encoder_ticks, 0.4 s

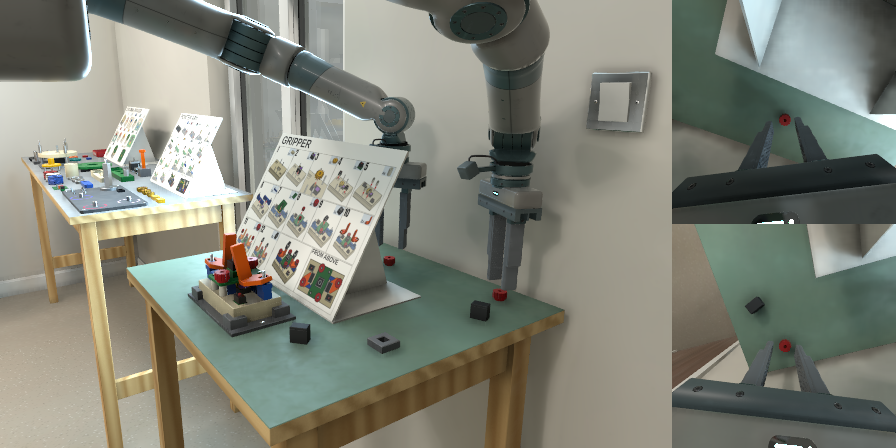R joints 77 24 -115 57 -83 58 -123, 725 -253 42, 0 0 -100, 39 92 0, 40. L joints 74 4 -107 56 -94 66 -94, 687 2 53, -1 0 -100, -51 86 0, 40. Torso joints 914. Base. Camera -1 -801 367, 55 80 -25, 83 -56 0
2927,2320,741,2695,1101,2713,644,40,2891,2092,831,2685,981,2803,975,40,914,0,0,2048

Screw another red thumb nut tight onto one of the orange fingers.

2927,2320,741,2695,1099,2711,646,40,2879,2087,828,2671,976,2793,970,40,914,0,0,2048
